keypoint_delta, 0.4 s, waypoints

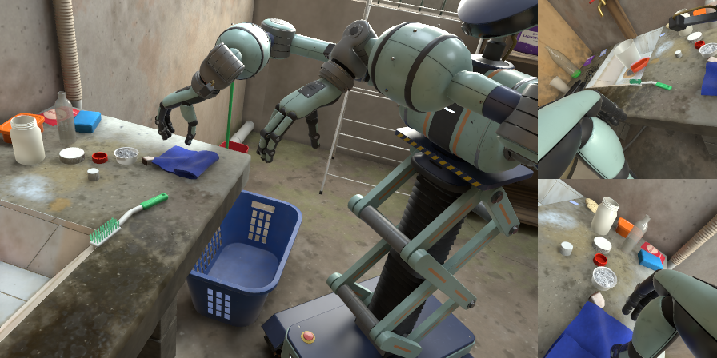R -159 462 882, 1 100 -1, -95 1 32, 42, tips 15 18 124, 21 75 125, 4 75 125, -13 75 122. L 87 355 691, 0 100 0, 88 0 48, 96, tips 15 12 123, 21 -106 124, 4 -106 125, -13 -107 122. Camera 1343, 7 53 85, 99 -13 0

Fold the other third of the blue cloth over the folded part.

R474538506493501502505501500t499502500i500497500m500498500r500498500
